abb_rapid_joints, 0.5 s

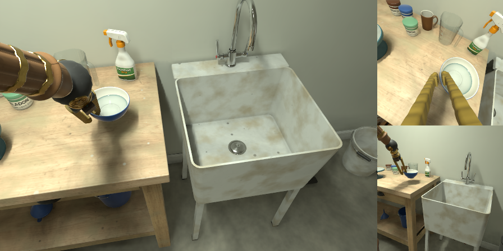R joints -25 6 131 53 23 76, 595 375 992, 28 47 -83, 96 -17 23, 11. Camera 297 -242 1626, 53 38 -76, 58 -81 0
MoveAbsJ [-24.8,6.1,130.8,52.7,23.0,75.6], vmax, fine, tool0;
g_MoveTo 11.4;

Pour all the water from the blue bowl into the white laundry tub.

MoveAbsJ [-16.0,10.3,126.0,52.6,23.4,73.4], vmax, fine, tool0;
g_MoveTo 0.4;
